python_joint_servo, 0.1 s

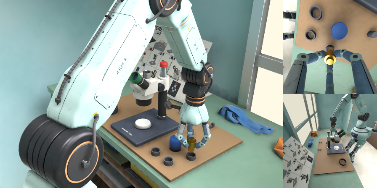R joints 6 33 104 1 35 20, 476 -50 76, 0 0 -100, 89 -45 0, 26, tips 0 -20 145, 19 10 145, -19 11 146. Torso joints 280. Base. Camera -373 -405 701, 75 49 -44, 55 -84 1
arm.servo_j([0.102, 0.572, 1.819, 0.025, 0.620, 0.344])
arm.gripper.move(0.026)
arm.move_thumb(0.000, -0.020, 0.145)
arm.move_index(0.019, 0.010, 0.145)
arm.move_middle(-0.019, 0.011, 0.146)
torso.move(0.280)
base.move(0.000, 0.000, 0.000)

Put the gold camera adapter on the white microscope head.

arm.servo_j([0.104, 0.551, 1.813, 0.025, 0.649, 0.343])
arm.gripper.move(0.011)
arm.move_thumb(0.000, -0.009, 0.140)
arm.move_index(0.004, 0.002, 0.138)
arm.move_middle(-0.003, 0.003, 0.138)
